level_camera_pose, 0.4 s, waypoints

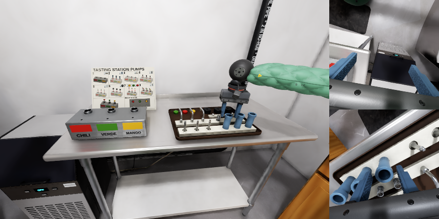R 314 309 543, 0 100 0, -98 0 20, 51. L -556 142 279, 0 100 0, -99 0 -10, 110. Base. Head -6 27. Camera 1343, 0 46 89, 100 0 0
R578577386500600500402500520051 L361535320500600500401500490110 B500500500 E500500

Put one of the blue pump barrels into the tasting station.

R579577386500600500402500520011 E501500
